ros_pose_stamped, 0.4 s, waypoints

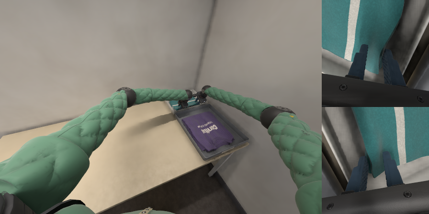R 1065 -245 46, 34 17 -92, 81 45 38, 25. L 972 -72 46, 34 17 -92, -82 -43 -38, 26. Base. Camera 153 8 745, 74 10 -66, 13 -99 0
right_pose: {position: {x: 1.0652, y: -0.2454, z: 0.0462}, orientation: {x: 0.500, y: 0.844, z: 0.164, w: 0.105}}
right_gripper: {position: 0.0255}
left_pose: {position: {x: 0.9717, y: -0.0721, z: 0.0462}, orientation: {x: -0.840, y: 0.507, z: -0.102, w: 0.165}}
left_gripper: {position: 0.0256}
base: {forward: 0.0000, left: 0.0000, turn_left: 0.000}

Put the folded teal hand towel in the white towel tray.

right_pose: {position: {x: 1.0596, y: -0.2485, z: 0.0652}, orientation: {x: 0.502, y: 0.849, z: 0.140, w: 0.088}}
right_gripper: {position: 0.0305}
left_pose: {position: {x: 0.9654, y: -0.0758, z: 0.0652}, orientation: {x: -0.844, y: 0.510, z: -0.085, w: 0.141}}
left_gripper: {position: 0.0306}
